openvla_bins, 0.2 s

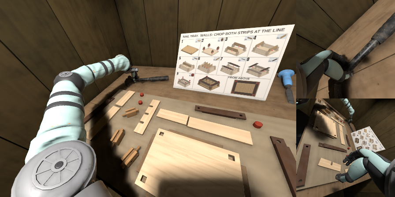R 466 176 8, 16 74 65, -39 -56 73, 38, tips 13 14 105, 17 65 105, 3 65 105. L -94 -138 761, 15 74 65, -16 67 -73, 14, tips 13 -27 104, 18 -53 105, 4 -54 105. Base. Head 40 30. Camera 394, -16 -74 -65

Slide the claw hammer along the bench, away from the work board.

128 128 128 128 128 128 121 128 128 128 128 128 128 128 128 128 133 128 124 124 112 114 0 128 128 128 128 128 128 128 128 128 128 128 128 128 128
